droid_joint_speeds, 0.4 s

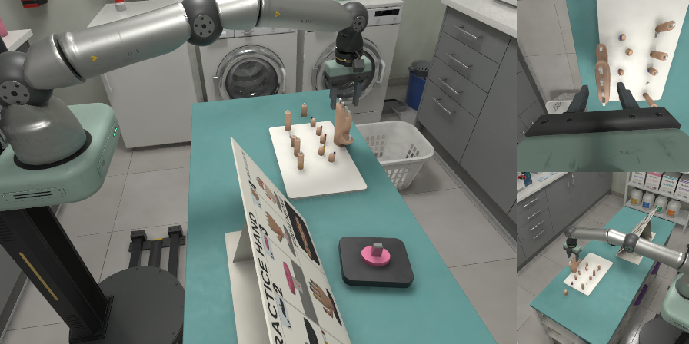R joints -11 74 -3 29 2 75 98, 770 136 142, 3 0 -100, -100 -3 -3, 54. Torso joints 592. Base. Camera 450 -703 623, 6 77 -64, 99 -12 -5

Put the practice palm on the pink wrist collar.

[-0.01, 0.09, 0.00, 0.03, 0.00, -0.14, 0.00, 0.51, 0.000, 0.000, 0.000, 0.000]
